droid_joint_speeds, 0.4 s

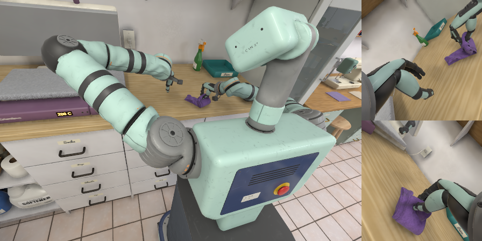R joints 63 53 -49 128 56 -91 88, 516 -86 660, 33 9 -94, 88 32 34, 2, tips 13 28 106, 18 42 105, 3 42 105. L joints 119 73 -100 126 73 -52 86, 508 109 728, 19 -9 -98, -88 43 -21, 38, tips 13 -14 104, 18 -64 105, 3 -65 106. Torso joints 210. Base. Camera -159 299 1133, 69 -29 -66, -28 -95 13

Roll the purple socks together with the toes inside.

[0.38, -0.12, -0.07, -0.67, 0.91, 0.14, -0.71, 1.00, 0.000, 0.000, 0.000, 0.000, 0.000, 0.000, 0.000, 0.000, 0.000, 0.00, 0.00, 0.00, 0.00, 0.00, 0.00, 0.00, 0.53, 0.000, 0.000, 0.000, 0.000, 0.000, 0.000, 0.000, 0.000, 0.000, 0.000, 0.000, 0.000, 0.000]
